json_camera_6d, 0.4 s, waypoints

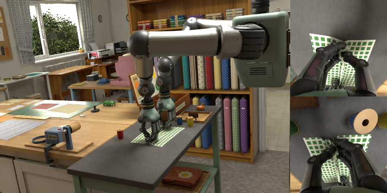R 112 148 1526, 9 97 22, 86 4 -51, 0, tips 0 -15 144, 23 -4 143, 0 2 146, -23 -5 145. L 29 192 1378, 11 97 23, -86 -3 51, 0, tips 0 12 145, 23 6 143, 0 -5 147, -23 4 145. Base. Camera 526, -10 -97 -23
{"right": {"position": [0.112, 0.148, 1.526], "rotation": [0.502, -0.238, 0.831, 0.860, 0.037, -0.509], "gripper": 0.000, "thumb": [0.000, -0.015, 0.144], "index": [0.023, -0.004, 0.143], "middle": [0.000, 0.002, 0.146], "ring": [-0.023, -0.005, 0.145]}, "left": {"position": [0.029, 0.192, 1.378], "rotation": [-0.498, 0.253, -0.830, -0.861, -0.025, 0.509], "gripper": 0.000, "thumb": [0.000, 0.012, 0.145], "index": [0.023, 0.006, 0.143], "middle": [0.000, -0.005, 0.147], "ring": [-0.023, 0.004, 0.145]}, "base": [0.000, 0.000, 0.000]}

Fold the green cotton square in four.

{"right": {"position": [0.091, 0.109, 1.525], "rotation": [0.502, -0.242, 0.830, 0.859, 0.031, -0.511], "gripper": 0.000, "thumb": [0.000, 0.000, 0.138], "index": [0.023, -0.004, 0.143], "middle": [0.000, -0.008, 0.142], "ring": [-0.023, -0.009, 0.142]}, "left": {"position": [0.010, 0.151, 1.380], "rotation": [-0.496, 0.252, -0.831, -0.861, -0.024, 0.507], "gripper": 0.000, "thumb": [0.000, -0.005, 0.137], "index": [0.023, 0.007, 0.142], "middle": [0.000, 0.006, 0.142], "ring": [-0.023, 0.009, 0.142]}, "base": [0.000, 0.000, 0.000]}
